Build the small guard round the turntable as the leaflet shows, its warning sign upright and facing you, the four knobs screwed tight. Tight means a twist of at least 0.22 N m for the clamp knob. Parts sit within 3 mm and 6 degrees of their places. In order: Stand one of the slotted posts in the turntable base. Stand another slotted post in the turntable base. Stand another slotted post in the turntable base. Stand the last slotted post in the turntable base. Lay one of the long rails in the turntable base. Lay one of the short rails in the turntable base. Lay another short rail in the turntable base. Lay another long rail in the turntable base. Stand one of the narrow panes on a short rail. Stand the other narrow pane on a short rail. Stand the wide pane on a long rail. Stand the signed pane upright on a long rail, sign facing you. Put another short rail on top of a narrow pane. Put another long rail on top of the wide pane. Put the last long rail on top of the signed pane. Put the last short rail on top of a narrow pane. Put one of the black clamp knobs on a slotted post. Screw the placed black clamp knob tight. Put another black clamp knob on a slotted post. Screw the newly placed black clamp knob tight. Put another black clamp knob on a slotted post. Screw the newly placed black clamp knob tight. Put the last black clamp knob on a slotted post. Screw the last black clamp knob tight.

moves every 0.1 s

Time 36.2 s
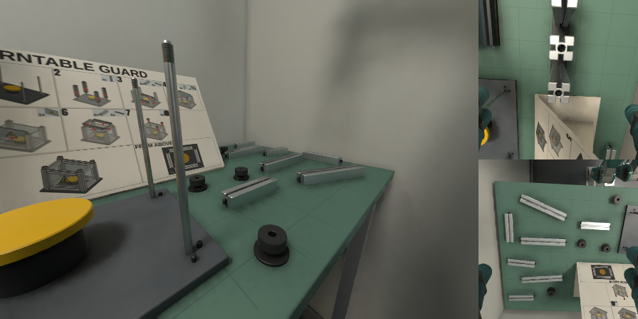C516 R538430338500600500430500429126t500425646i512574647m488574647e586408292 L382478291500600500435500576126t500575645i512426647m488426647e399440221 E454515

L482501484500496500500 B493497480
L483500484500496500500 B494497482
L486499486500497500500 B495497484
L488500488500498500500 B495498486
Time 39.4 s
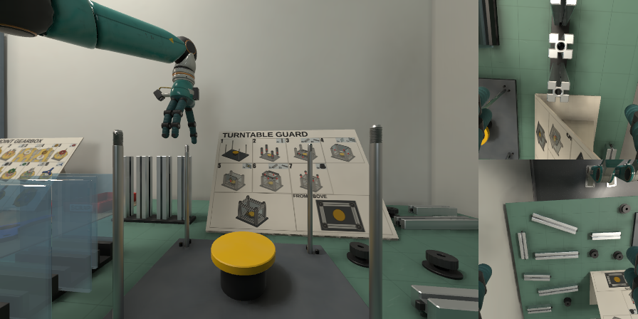C499 R613435267500600500400500510126t500425646i512574647m488574647e608413202 L462483361500600500510500600126t500574646i512427647m488427647e424445300 E506500

L500511499t500488500i500512500m500512500
L500514499t500490500i500511500m500511500
L501518499t500493500i500511500m500511500
L501521499t500495500i500511500m500511500
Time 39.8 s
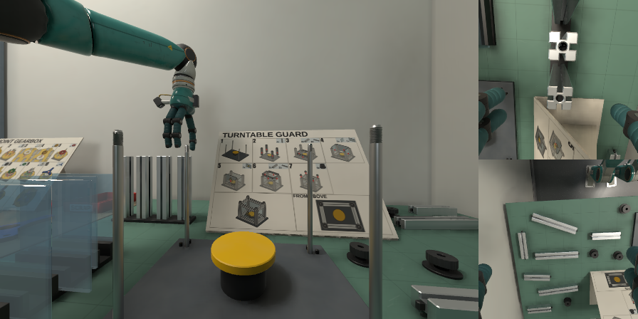C499 R613435267500600500400500510126t500425646i512574647m488574647e608413202 L462489360500600500510500600100t500560646i512443647m488443647e421448300 E506500

L501522499t500495500i500511500m500511500
L500521499t500494500i500511500m500511500
L499522499t500492500i500511500m500511500
L499521499t500492500i500511500m500511500
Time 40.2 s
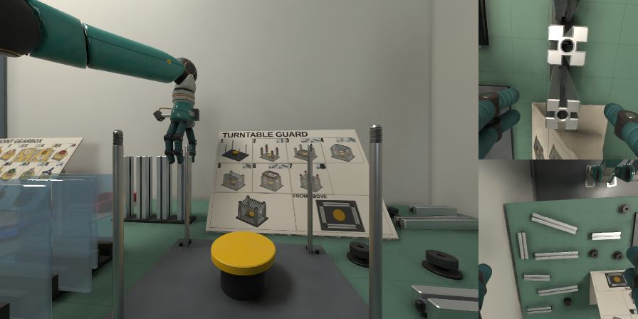C499 R613435267500600500400500510126t500425646i512574647m488574647e608413202 L462499360500600500509500600080t500553646i512456647m488456647e418453301 E506500

L500519500t500491500i500510500m500510500
L500515500t500491500i500505500m500505500
L500512500t500491500i500504500m500504500
L500509501t500491500
